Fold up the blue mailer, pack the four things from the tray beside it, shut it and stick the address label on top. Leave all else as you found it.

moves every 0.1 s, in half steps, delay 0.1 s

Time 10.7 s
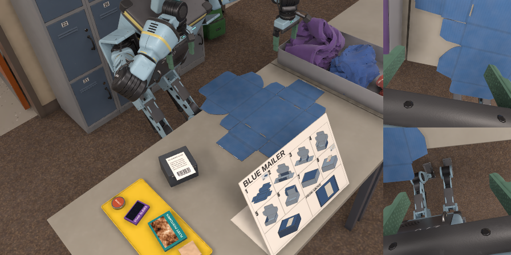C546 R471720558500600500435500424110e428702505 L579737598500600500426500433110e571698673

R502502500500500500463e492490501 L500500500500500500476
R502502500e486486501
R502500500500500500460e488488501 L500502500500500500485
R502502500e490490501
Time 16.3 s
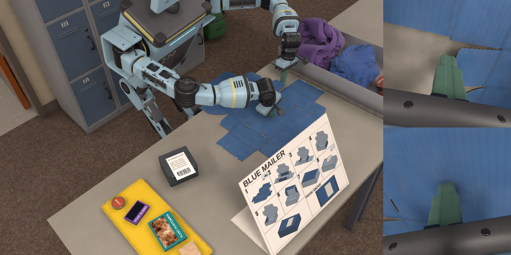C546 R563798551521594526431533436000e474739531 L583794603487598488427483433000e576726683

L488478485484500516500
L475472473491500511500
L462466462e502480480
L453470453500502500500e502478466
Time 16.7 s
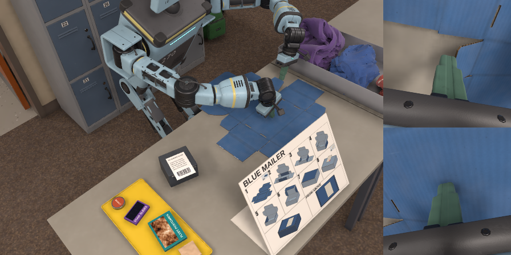C546 R563798551521594525431533436000e474739531 L581788601478596480430470435000e575727686

L449484448505502494500
L449504448511500489500
L455524453516500484500
R498522502 L462522460514502483500
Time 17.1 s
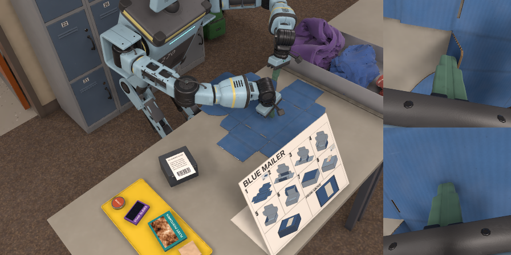C546 R563798551521594526431533436000e474738532 L569784590484598486428479434000e576722677

L467534466512502485500
L475550473507500493500
L480556480e495518467
L491544489
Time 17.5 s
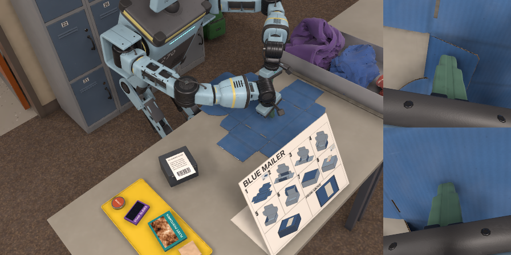C546 R563798551522594526431533436000e474738531 L562792583492599493427490433000e574723663

L496524496500500500500
L500510498
L502500498502500498500
L512458503509500493500
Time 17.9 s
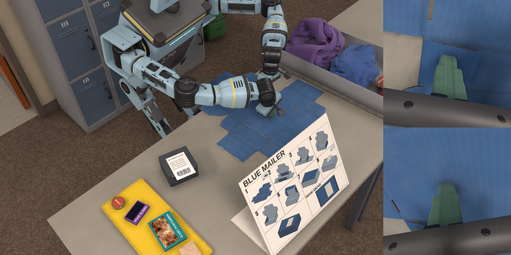C546 R563798551522594526431533436000e474739531 L561796583493600493427490433000e574725661

R496516502 L524418502514500485500
R485484492497500506500 L534434481509500489500
R468452481493500509500 L539474456
R446446460487500511500 L534496443500500504500
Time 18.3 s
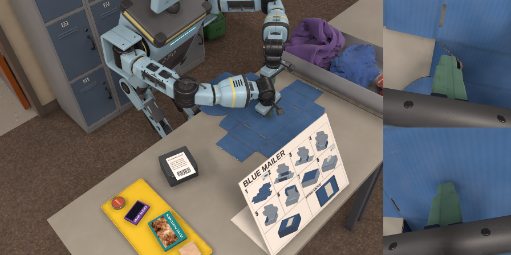C546 R560795550519595524430530435000e473738530 L567784580500600500426500432000e573718658

R423468444480500516500e457458451 L522500440495500508500
R412484437478502518500e453462451 L508506439491500511500
R410488438480502518500 L494512441488500515500
R405494448482500518500 L485514446488500517500
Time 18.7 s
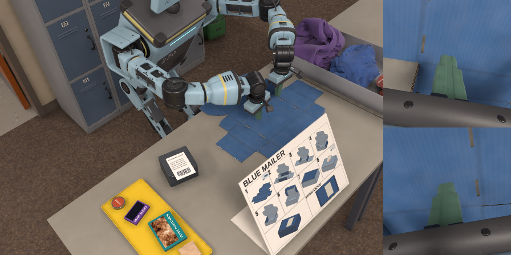C546 R544788537509599509427513433000e464729519 L570784567492600496427492433000e570721647

R401498462484500514500 L479514450486500519500
R399510485491500509500 L477518451486502519500
R399518506 L478526456488502519500
R400524516500500502500 L483540466490500515500
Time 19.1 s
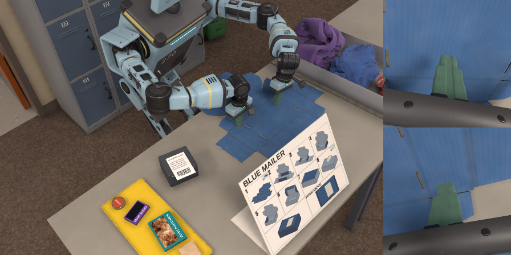C546 R522789531501600500426501433000e450725509 L566788556478597487428475435000e566727640

R406526516 L490550477493500509500
R443532510500500502500 L495542489496500504500
R481540504e490510497 L498528498
R500536502 L502520500
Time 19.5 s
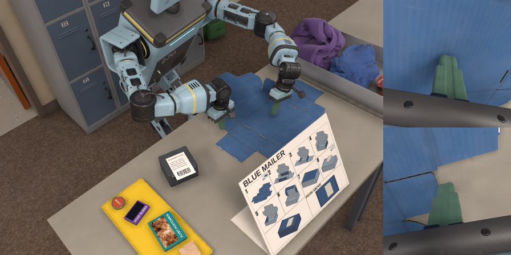C546 R507796534500600500426500433000e435728503 L564796551472594482430468436000e564735636

R502526500 L502522502
R502516500 L502522502
hold
R500512498
hold
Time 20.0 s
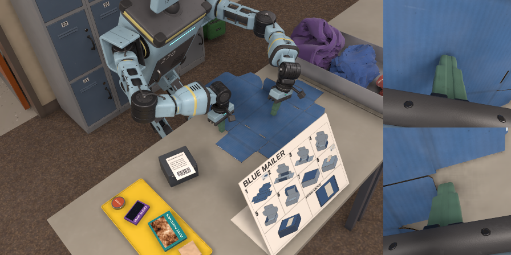C546 R507799534500600500426500433000e436729504 L564797551472594481430467437000e564735636

R502510498
R504508498
R508504501
R512502503
R514502505
hold
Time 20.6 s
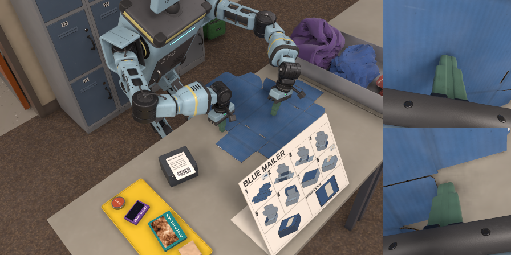C546 R507799534500600500426500433000e437729504 L564797551472594481430467437000e564735636

R508502503502498498500
R508500503
R508498503
R508494503505500494500
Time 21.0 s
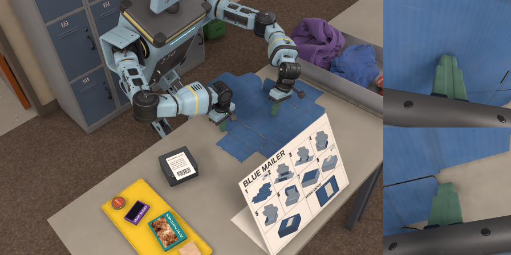C546 R508799534500600500427499432000e438729504 L564797551472594481430467437000e564735636

R508488503507500491500
R510484503511500487500 L500522500
R510482505516500484500
R512482505518500480500
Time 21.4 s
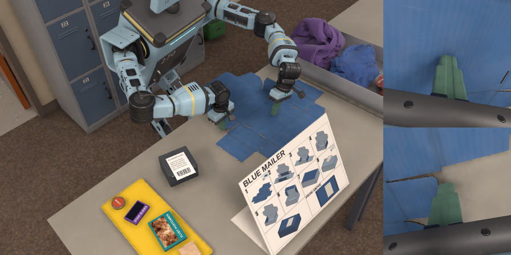C546 R508796535506600506427508432000e434729503 L564797551473594482430467437000e564735636

R511484507518500480500
R515482510518500480500
R519480512516500482500
R530472521509500489500
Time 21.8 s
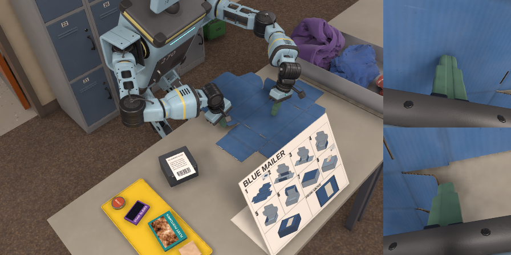C546 R509792536520596518429527435000e426731501 L564797551473594482430467436000e564735636

R543466535
R554470544500498500500
R556484546497500506500
R556504546489500511500e589482529
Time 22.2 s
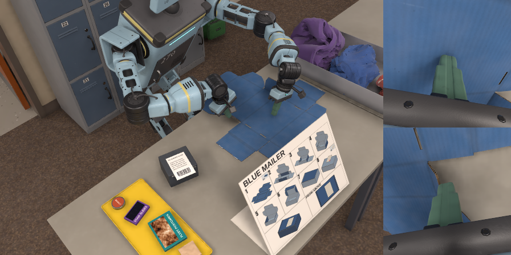C546 R516783543521596520430529435000e431729502 L565797551473595481430468436000e564735636

R550524541484500518500 L496522502
R544548537484498520500
R541544532486498515500
R530548525
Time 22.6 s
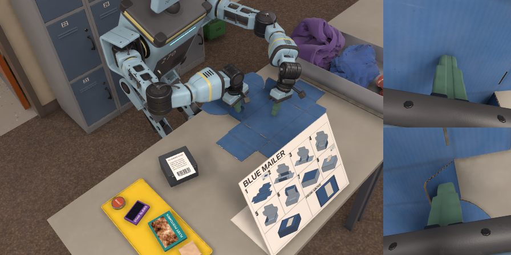C546 R527788552509599509427513432000e450726510 L565797551473594481430467436000e564735636

R522554518
R513544507
R506526503
hold
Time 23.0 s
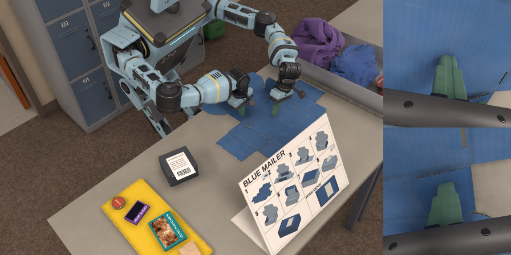C546 R530797555508599507427511432000e458731515 L565797551473594481430467436000e564735636

R500502498498500500500
R498472496490502501500
R494438495482502502514
R482424496476500496510
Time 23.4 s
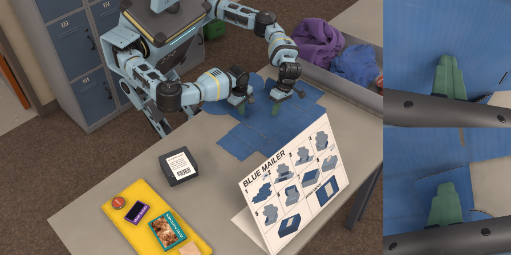C546 R530793555508600502427507432000e458729515 L565797551473594481430467436000e564735636

R466432498473500491520
R454450499473502485500e475444487
R448468501478500484526e469458485
R446474500480500482500
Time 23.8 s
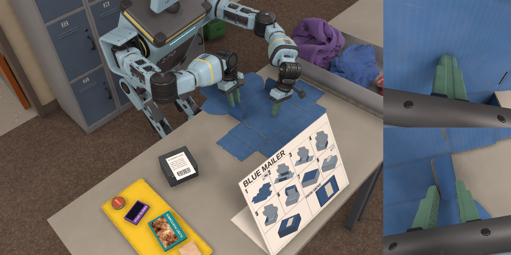C546 R522779555517597482427500432031e456717514 L565797551473594481430467436000e564735636

R449478503480500482500
R470488501487500491500
R492498499
hold
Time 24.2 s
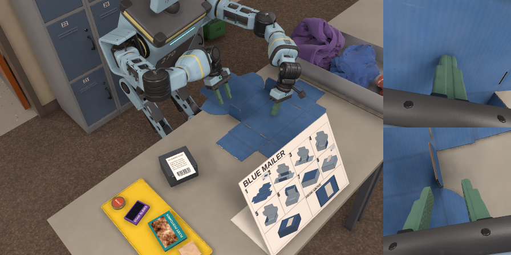C546 R513775556527592471427500432040e450711511 L565797551473594481430467436000e564735636

hold
R502500498
hold
R504502496
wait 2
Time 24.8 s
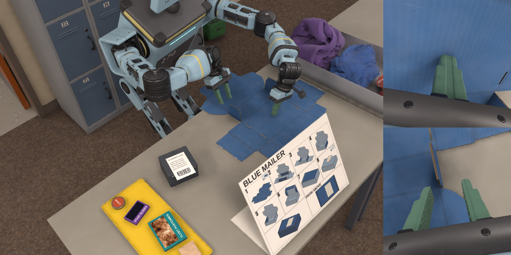C546 R513775556526592471427500432040e450711511 L565797551473594481430467436000e564735636

hold
R515524495500502500503 L498522502
R525548491500504500494 L500522502
R526558487
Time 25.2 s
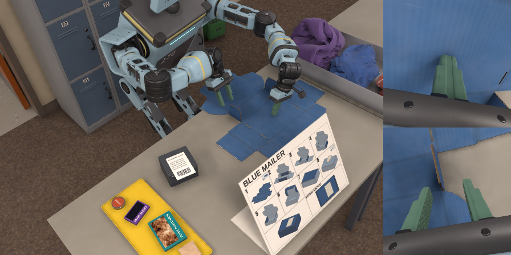C546 R515779555526592471426500433043e451713511 L565797551473594481430467436000e564735636

R520554484500500500460 L502522502
R511536487500500500466
hold
hold
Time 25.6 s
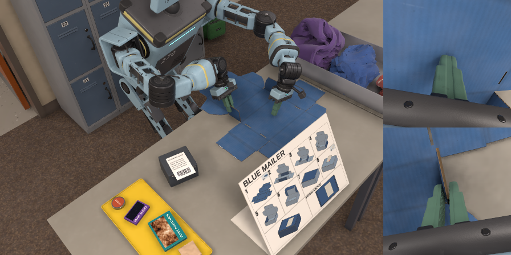C546 R519787553527592471426501433004e454719512 L564797551472594481430467437000e564735636

R497502494502500504500
R505494488512500515500 L504522504
R514486485523500527500
R518484482529500529500
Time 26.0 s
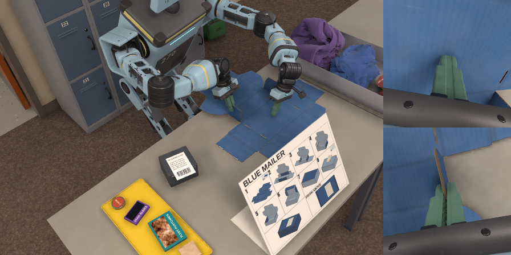C546 R520786552521595479426501432002e453719511 L564797551472594481430467437000e564735636

R518484478529502527500
R521484474529502527500
R523486472531502527500
R525490474530502525500
